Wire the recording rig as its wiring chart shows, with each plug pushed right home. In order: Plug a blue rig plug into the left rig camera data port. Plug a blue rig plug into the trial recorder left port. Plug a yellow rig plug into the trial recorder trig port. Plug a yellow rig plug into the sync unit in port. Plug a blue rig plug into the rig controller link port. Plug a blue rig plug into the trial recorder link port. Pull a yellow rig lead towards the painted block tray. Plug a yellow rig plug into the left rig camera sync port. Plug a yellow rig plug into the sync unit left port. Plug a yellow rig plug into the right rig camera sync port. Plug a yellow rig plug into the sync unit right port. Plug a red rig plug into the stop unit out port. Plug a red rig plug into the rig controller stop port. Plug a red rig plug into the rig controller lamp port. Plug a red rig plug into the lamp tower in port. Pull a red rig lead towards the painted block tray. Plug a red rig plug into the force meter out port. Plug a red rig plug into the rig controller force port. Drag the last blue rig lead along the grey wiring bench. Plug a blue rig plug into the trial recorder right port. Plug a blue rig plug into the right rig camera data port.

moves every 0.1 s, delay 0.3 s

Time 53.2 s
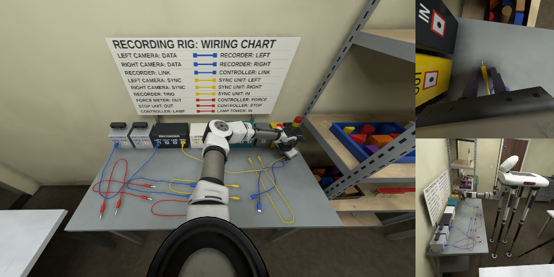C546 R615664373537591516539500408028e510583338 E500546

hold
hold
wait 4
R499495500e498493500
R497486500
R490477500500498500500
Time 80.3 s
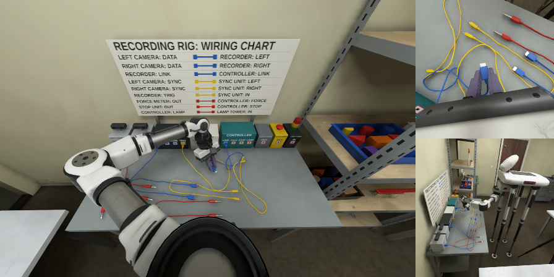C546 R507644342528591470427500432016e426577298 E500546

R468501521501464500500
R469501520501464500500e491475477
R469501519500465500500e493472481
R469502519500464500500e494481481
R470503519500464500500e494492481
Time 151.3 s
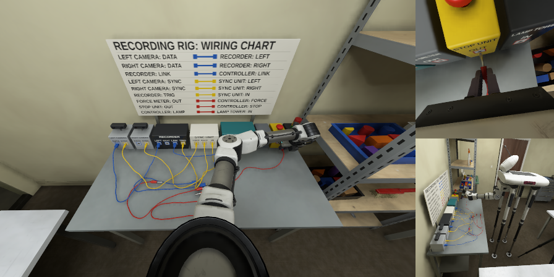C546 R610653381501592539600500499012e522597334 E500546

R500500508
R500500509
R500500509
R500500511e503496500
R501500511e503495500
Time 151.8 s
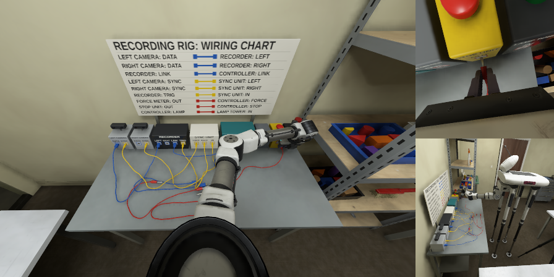C546 R610653385501593538600500499012e523596334 E500546

R500500512
R500500513
R500500514
R501500510502500499500
hold
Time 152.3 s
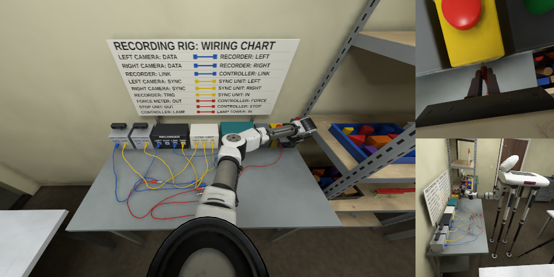C546 R610653388500593537600500500012e525595334 E500546

R501500504
R500499501
R500499500
hold
hold
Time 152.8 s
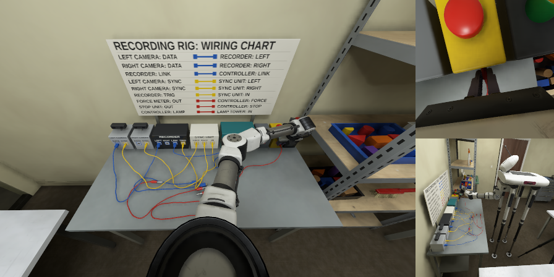C546 R610653390500593537600500500012e526595334 E500546

R500499501500500500518
hold
hold
hold
hold
hold
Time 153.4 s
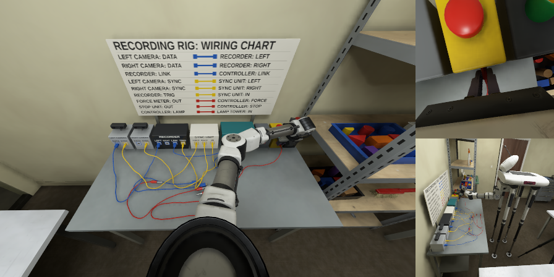C546 R609653390500593538600500500012e525595334 E500546

R500499498
R497488494500502500500
R493477489500506500500
R486475484501516500500e465491509
R482480482501527500500e453495508
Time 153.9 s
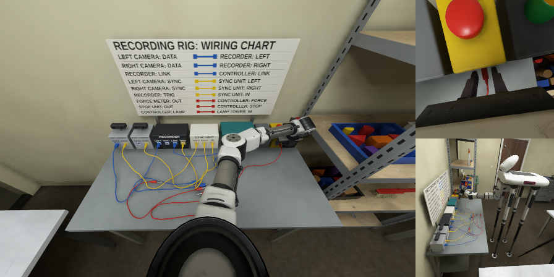C546 R609653389501592538600500500030e525595334 E500546

R479487483500533500500e450497506
R479491483499536500500
R479494483500537500500
R479495483500538500500
R477497482500538500500e459503495
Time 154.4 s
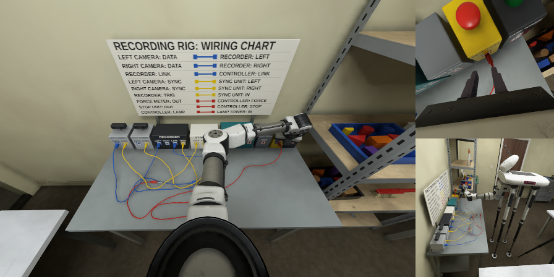C546 R603643382513592537594499467030e507592337 E500546

R475497481500537500500e461501494
R473498480500537500500e463503492
R472499480500537500500e466504491
R471499479500537500500e469504490
R469500478500537500500e472504490
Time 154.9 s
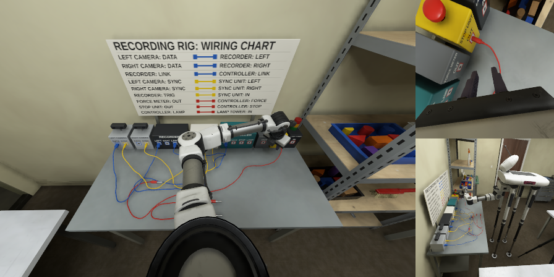C546 R591640373533592521554500416030e485594335 E500546

R467500478500537500500e475503490
R466501478499537500500
R465501477499537500500
R464502477500536501500
R464502477500536501500e484500492
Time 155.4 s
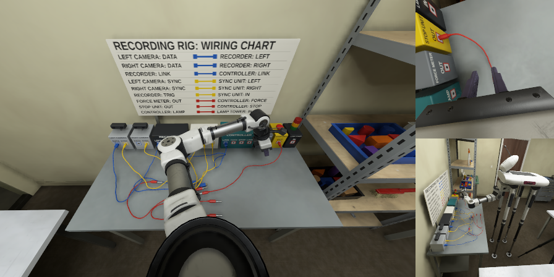C546 R576640362539592497492500400030e469596330 E500546

R463503477500537501500e486498493
R463503477499537500500e486498493
R462503478499537500500e487498493
R462504479500537501500
R463504479500537501500
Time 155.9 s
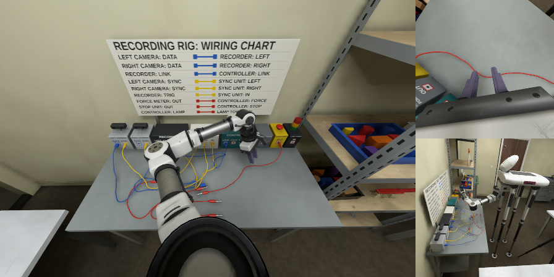C546 R557640350530592474434500425030e459597325 E500546

R463504479500536501500e488486496
R464504480500536501500e488474498
R464504482500537501500e488463499
R466505483499537501500e490461499
R467505484499537501500e492466498
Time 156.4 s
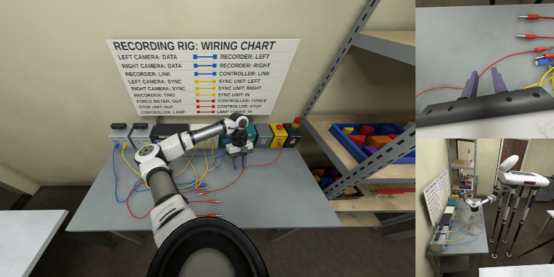C546 R539642339509592461402501480030e453595322 E500546

R469505484500537501500e493480496
R471505486500537500500e493479496
R472506487500537500500e494475495
R473506488500537501500e494478495
R475507488500536501500e492488493
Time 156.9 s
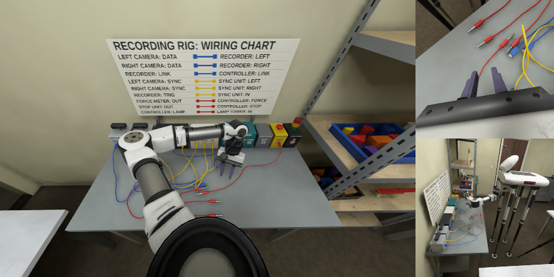C546 R521644330482592464410500544030e447579320 E500546

R477507489499534500500e492491492
R478509490499530500500
R480509491500525500500
R483512492500520501500
R488513494500512501500
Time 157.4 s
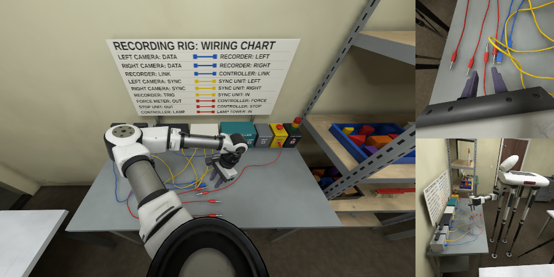C546 R508648324464591482455500589030e443570317 E500546

R492512496500505500500
R496508498
hold
hold
hold
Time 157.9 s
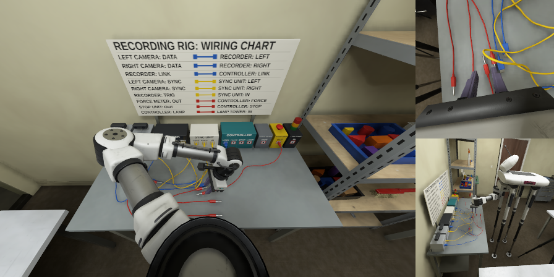C546 R500654320460591493483500599030e439570313 E500546

R500500500
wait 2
R499508500500499500494
R499516499500498501500
R499520500500497501500
R499519500
R500516500
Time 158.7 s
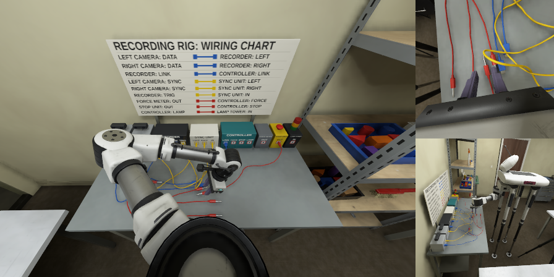C546 R499655320460591493483500598030e438571313 E500546

R500512500
hold
R500502500
hold
hold
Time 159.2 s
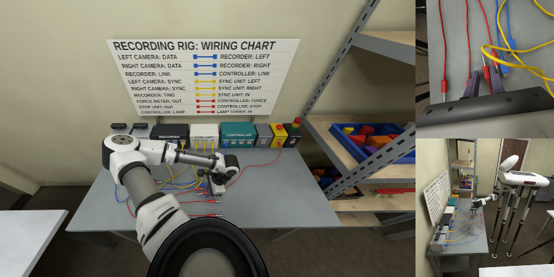C546 R499664320459591492480500598024e440577314 E500546

hold
R500500500500500500476
hold
hold
hold
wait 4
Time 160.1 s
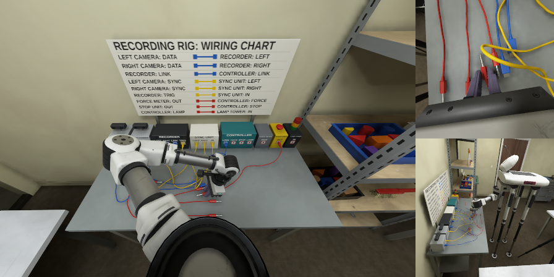C546 R499665320459591492480500598013e440577314 E500546

R501494501500499500500
R502483502500498500500
R505475504500492500500
R508473507500482500500
R511477509500472500500
R512482510500467500500
R513486510500464499500
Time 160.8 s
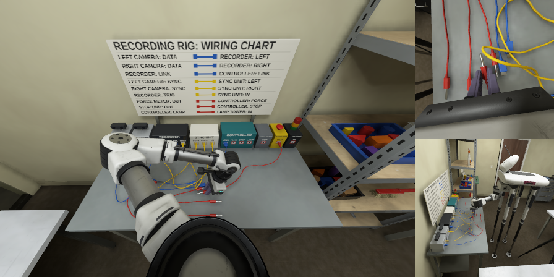C546 R500659321460591490476500597012e439574314 E500546

R513489509500463499500e500501500
R514491510500463500500
R515491511500464500500
R516493512500464499500e498504498
R516493513500463499500
